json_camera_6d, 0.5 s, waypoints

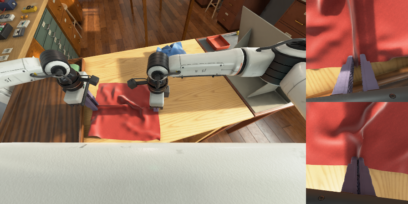R 14 30 551, 0 50 87, 4 -87 50, 2. L -278 20 557, 0 50 87, 8 87 -49, 15. Base. Head 0 60. Camera 505, 0 -50 -86
{"right": {"position": [0.014, 0.030, 0.551], "rotation": [-0.999, -0.037, 0.018, 0.041, -0.866, 0.499], "gripper": 0.002}, "left": {"position": [-0.278, 0.020, 0.557], "rotation": [0.997, -0.067, 0.042, 0.079, 0.866, -0.494], "gripper": 0.015}, "base": [0.000, 0.000, 0.000], "head": [0.001, 1.046]}

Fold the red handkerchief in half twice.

{"right": {"position": [0.016, 0.032, 0.555], "rotation": [-0.999, -0.036, 0.025, 0.044, -0.862, 0.506], "gripper": 0.001}, "left": {"position": [-0.278, 0.024, 0.562], "rotation": [0.998, -0.056, 0.034, 0.066, 0.862, -0.502], "gripper": 0.024}, "base": [0.000, 0.000, 0.000], "head": [0.001, 1.046]}
